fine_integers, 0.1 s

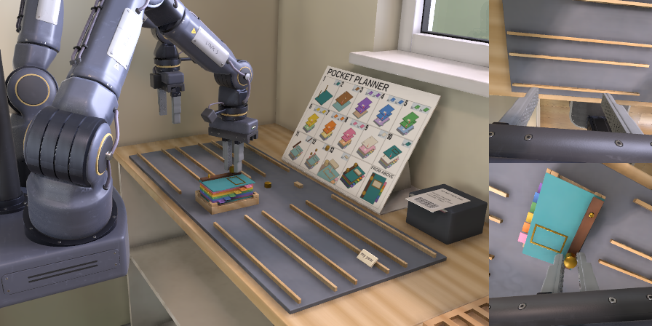R 476 30 87, 0 0 -100, -49 87 0, 17. L 413 280 160, -1 0 -100, 1 -100 0, 85. Base. Camera -88 -1059 552, 45 82 -35, 88 -48 1
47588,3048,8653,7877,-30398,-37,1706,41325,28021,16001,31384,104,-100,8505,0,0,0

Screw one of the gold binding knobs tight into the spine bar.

47614,3070,8689,7921,-30395,-11,2706,41333,28009,15989,31387,100,-89,8504,7,-8,-3
